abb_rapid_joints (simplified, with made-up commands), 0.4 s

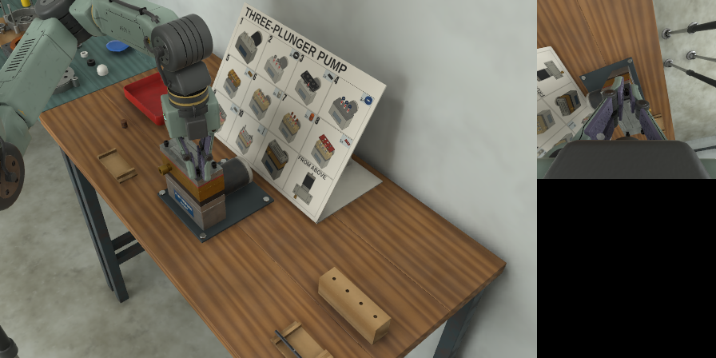R joints -46 104 66 126 -116 -100 21, 551 -121 167, 0 0 -100, -96 27 0, 9. Torso joints 617. Base. Camera 246 -791 826, 41 60 -69, 82 -57 -1
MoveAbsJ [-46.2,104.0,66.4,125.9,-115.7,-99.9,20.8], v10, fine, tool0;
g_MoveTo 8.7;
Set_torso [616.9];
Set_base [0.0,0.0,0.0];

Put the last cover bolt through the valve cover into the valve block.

MoveAbsJ [-46.4,103.7,66.6,126.3,-115.3,-99.6,20.7], v10, fine, tool0;
g_MoveTo 6.3;
